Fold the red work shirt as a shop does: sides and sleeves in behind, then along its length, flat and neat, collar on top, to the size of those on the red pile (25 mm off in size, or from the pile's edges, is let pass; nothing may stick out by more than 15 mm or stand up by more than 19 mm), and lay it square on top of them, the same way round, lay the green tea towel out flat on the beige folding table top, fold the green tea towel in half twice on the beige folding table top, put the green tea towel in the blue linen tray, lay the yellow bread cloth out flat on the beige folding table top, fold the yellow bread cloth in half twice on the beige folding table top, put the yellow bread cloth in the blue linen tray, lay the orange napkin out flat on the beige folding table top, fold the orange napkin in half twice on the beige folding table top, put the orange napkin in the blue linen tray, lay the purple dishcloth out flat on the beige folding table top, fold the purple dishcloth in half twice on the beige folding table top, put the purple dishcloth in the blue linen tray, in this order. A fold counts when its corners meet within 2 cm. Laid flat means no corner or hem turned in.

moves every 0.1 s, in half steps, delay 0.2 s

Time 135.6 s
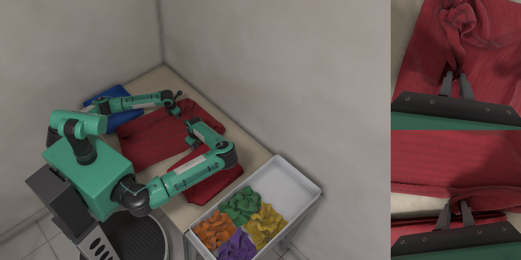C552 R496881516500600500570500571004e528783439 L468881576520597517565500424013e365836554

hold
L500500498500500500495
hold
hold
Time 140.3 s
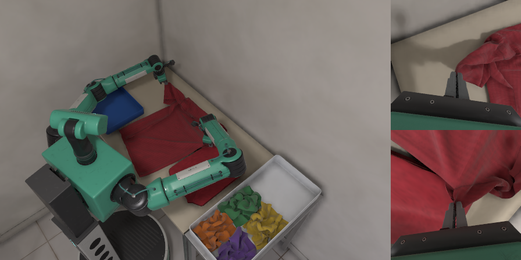C552 R520864510511599506529491595003e534773424 L450854623521595524524518405002e359815563

R518510487500490500500 L476534530504506501500
R519510489500492500500 L477536527506506501500
R517510490500492498500 L479540523506506501500
R515512490500492498500 L481540521504506499500
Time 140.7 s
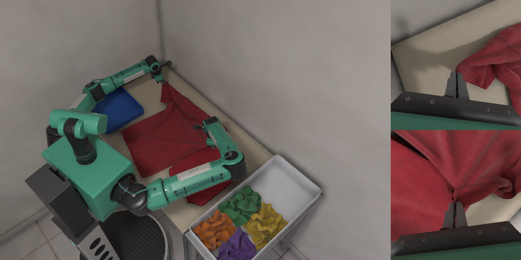C552 R524867508510599506522492597003e536774420 L445862631522594526520522404002e357816563

R513510490500494500500 L482538517504506499500
R513508490500494500500 L486532514504504499500
R509504493 L489522510
R505504495 L493514505502502502500
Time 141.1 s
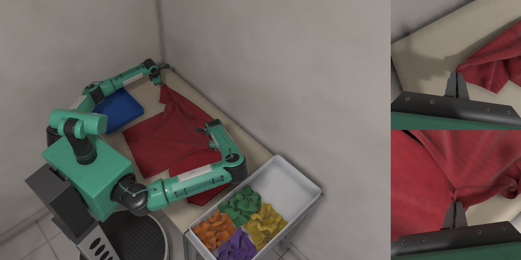C552 R527869506510599507518492598003e536776419 L442869635523594527516524404002e356819562

hold
hold
hold
hold
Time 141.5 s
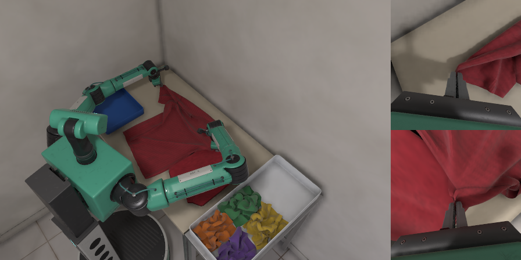C552 R528870506510599507517492598003e537776418 L441872636522593528515525404002e356820562

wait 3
R499506496
R499512496
R500516498
R500516498
hold
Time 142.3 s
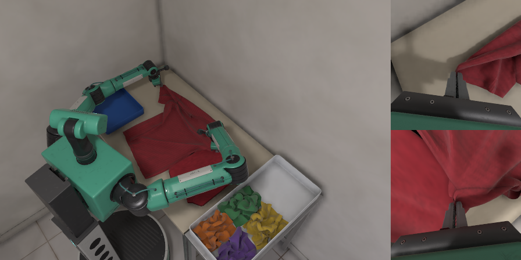C552 R528872506510599507517492598003e537777418 L441872636522593528515525404002e356820562

R500510498
hold
hold
R500498498
hold
